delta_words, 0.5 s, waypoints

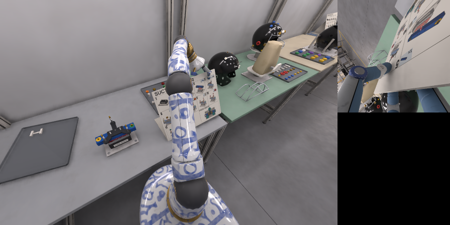R 232 411 673, 68 73 -7, -45 48 75, 0, tips 0 -12 145, 4 1 146, -5 1 146. Base. Head -30 47. Camera 657, 0 73 68, 100 0 0

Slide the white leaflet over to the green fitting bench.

R right 0 tipaway 0 open 27t500520487i471485474m530484474 B500476500
